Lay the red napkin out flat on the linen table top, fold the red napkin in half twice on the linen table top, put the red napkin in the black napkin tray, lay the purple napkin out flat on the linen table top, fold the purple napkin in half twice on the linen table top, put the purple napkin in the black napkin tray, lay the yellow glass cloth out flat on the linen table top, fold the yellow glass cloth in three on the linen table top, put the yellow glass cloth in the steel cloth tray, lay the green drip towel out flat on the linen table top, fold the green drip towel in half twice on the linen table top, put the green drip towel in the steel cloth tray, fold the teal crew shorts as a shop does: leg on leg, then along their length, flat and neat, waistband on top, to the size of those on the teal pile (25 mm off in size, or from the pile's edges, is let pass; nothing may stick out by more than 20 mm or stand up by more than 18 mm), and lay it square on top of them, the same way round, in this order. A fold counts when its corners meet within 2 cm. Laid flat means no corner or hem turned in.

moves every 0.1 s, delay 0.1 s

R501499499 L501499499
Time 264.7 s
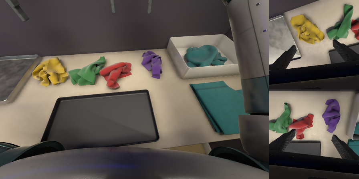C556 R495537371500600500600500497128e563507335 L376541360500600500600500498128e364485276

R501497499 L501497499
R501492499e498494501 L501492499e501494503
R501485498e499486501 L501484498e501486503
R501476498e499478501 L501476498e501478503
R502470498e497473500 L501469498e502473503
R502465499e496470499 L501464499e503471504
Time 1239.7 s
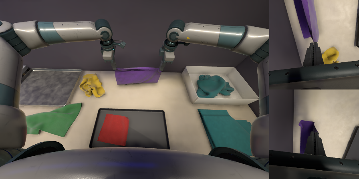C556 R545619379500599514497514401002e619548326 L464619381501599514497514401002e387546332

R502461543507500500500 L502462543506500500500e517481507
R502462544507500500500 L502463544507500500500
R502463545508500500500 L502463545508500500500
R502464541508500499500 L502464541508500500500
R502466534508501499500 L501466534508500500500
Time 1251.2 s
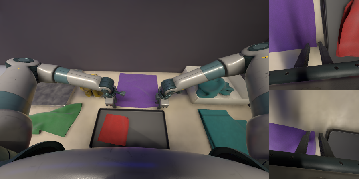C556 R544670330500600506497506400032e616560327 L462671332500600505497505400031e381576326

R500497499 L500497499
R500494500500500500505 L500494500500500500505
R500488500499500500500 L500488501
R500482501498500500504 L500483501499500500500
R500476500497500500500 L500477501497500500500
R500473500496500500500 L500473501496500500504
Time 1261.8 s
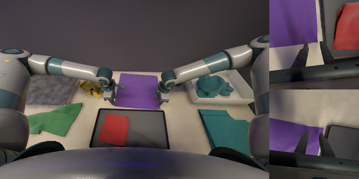C556 R542661332500600500497500400021e616553327 L462658333500600500497500400040e380567327

R501521499
R500521499
R500519500e494512503
R500513503
R500508506
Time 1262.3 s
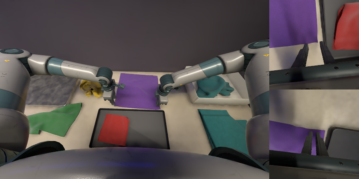C556 R542669332500600500497500400012e615558328 L462657333500600500497500400040e380566327

R501503510
R501502512
R501502511
R501502509
R501502506
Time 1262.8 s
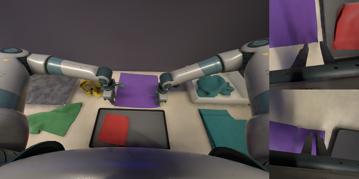C556 R542669337500600500497500400012e614557329 L462657333500600500497500400040e380566328

hold
hold
hold
hold
R500498499 L502502499500500500503
R500494499500501500507 L505505500501500500496
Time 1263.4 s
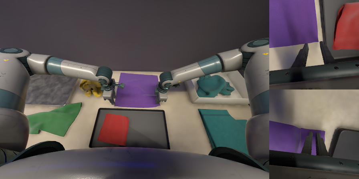C556 R542669338500600500497500400012e614557329 L462657333500600500497500400041e380566328

R500488497 L508510500
R500482493501500500512 L509512499502500500500
R500482486 L508512499
R501486480502500500505 L506510499
R501491479 L503507499
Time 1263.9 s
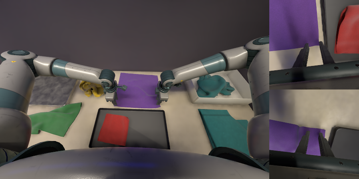C556 R542664335500600501497501400037e615555328 L465661333500600502497502400036e383569329

R500495482e501499499 L502504499
R500497489
R500498494
hold
hold
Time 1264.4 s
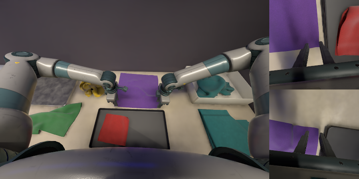C556 R542663330500600502497502400036e617554327 L465663333500600502497502400036e384571329

hold
R500509496500500500497 L500508496500500500503
R501517494 L500517494
R501522493 L500522494500500500495
R500519495 L500519496
R500512497 L500512497
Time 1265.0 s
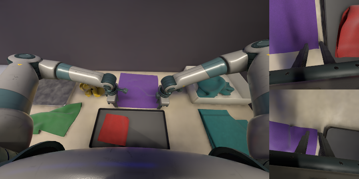C556 R543667329500600502497502400033e616558327 L465667332500600502497502400036e384574329

L500506498
hold
hold
hold
hold
hold
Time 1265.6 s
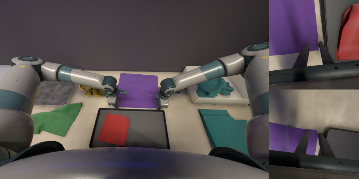C556 R543670328500600502497502400033e616560327 L465670332500600503497503400034e385576329

R500502499500500500495 L500502499499500500495
R500502500500500500491 L500501500499500500491
R500502500 L500502501
R500502501499500500494 L499502501500500500492
R500502502 L499502502
R500502502499500500495 L499502502500500500497
